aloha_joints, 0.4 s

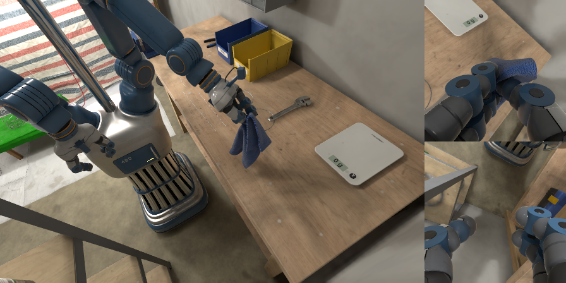R joints -33 15 -2 114 -19 62 -72, 360 -40 196, 0 0 -100, -39 92 0, 40, tips 0 -32 116, 16 31 118, -15 30 117. L joints -64 26 -91 120 15 2 107, 498 380 228, 65 38 -65, 68 -68 28, 0, tips 0 12 117, 18 -5 118, -18 -5 118. Torso joints 160. Camera 825 170 642, -58 18 -80, 47 87 -14
[-1.117, 0.458, -1.584, 2.101, 0.260, 0.039, 1.872, 0.00, 0.000, 0.012, 0.117, 0.018, -0.005, 0.118, -0.018, -0.005, 0.118, -0.572, 0.269, -0.044, 1.998, -0.329, 1.073, -1.253, 0.35, 0.000, -0.032, 0.116, 0.016, 0.031, 0.118, -0.015, 0.030, 0.117, 0.160]

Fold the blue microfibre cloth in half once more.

[-1.024, 0.291, -1.456, 2.244, 0.088, -0.362, 1.747, 0.00, 0.000, -0.005, 0.105, 0.015, 0.008, 0.110, -0.015, 0.008, 0.110, -0.572, 0.269, -0.044, 1.998, -0.329, 1.073, -1.253, 0.35, 0.000, -0.032, 0.116, 0.016, 0.031, 0.118, -0.015, 0.030, 0.117, 0.160]
